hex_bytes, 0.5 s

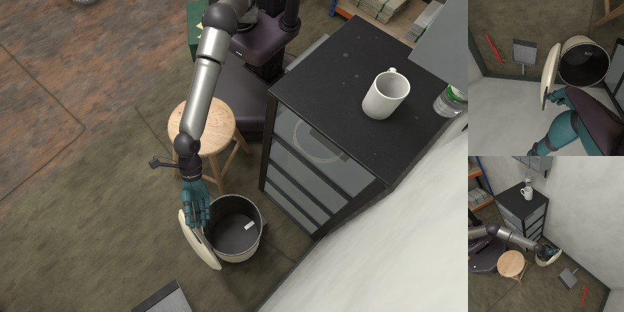R -164 899 181, 8 13 -99, -1 99 13, 96, tips 15 -12 123, 21 104 125, 4 106 125, -13 107 122, -28 104 102. Camera 1565, -4 91 40, 100 4 0

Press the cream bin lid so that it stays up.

8847E484E81584A817000800800800800800800800800800800800800800800800
